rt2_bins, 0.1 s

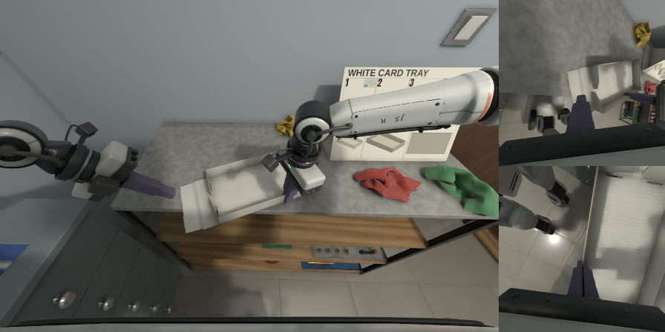R 411 -112 916, 0 0 -100, 94 35 0, 1. L 392 208 974, 20 -53 -82, 29 -77 57, 0. Base. Head 0 49. Camera 148 0 1354, 66 0 -75, 0 -100 0

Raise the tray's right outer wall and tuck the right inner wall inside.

0 128 128 126 128 128 128 255 128 128 128 128 128 128 255 128 128 128 128 128
